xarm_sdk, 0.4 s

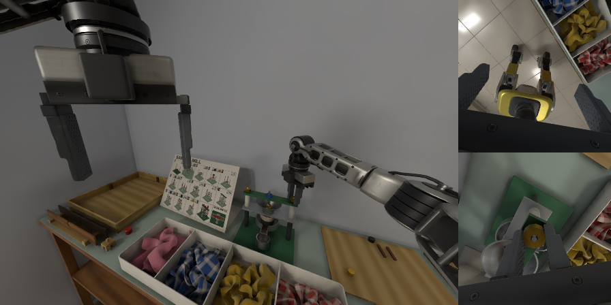R 531 -405 1051, 0 1 -100, -100 -1 0, 25. L 341 31 1315, 0 0 -100, 0 -100 0, 110. Base. Camera 129 -27 1388, 91 -28 -30, -29 -96 0
right.set_servo_cartesian([531.4, -405.0, 1050.6, 180.0, 0.3, -89.4])
right.set_gripper_position(194)
left.set_servo_cartesian([340.6, 31.2, 1315.0, 180.0, 0.0, 0.0])
left.set_gripper_position(850)
base.move(0.0, 0.0, 0.0)

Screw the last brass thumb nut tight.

right.set_servo_cartesian([532.3, -407.4, 1050.5, 180.0, 0.3, -140.0])
right.set_gripper_position(0)
left.set_servo_cartesian([341.2, 30.9, 1314.8, 180.0, 0.0, 0.0])
